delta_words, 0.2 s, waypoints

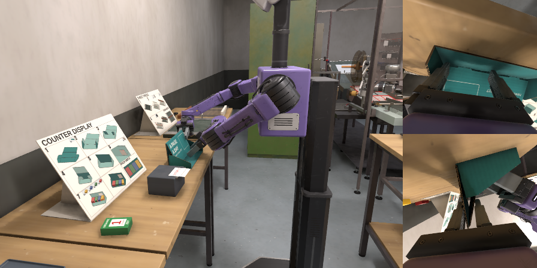R -112 407 1412, -10 36 -93, 99 -9 -14, 25. L -65 470 1354, -72 69 8, -12 -1 -99, 90. Base. Camera 1374, -1 27 96, 100 3 0

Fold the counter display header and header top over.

R left 1 near 1 tipaway 0 open 1 L right 0 B500500500
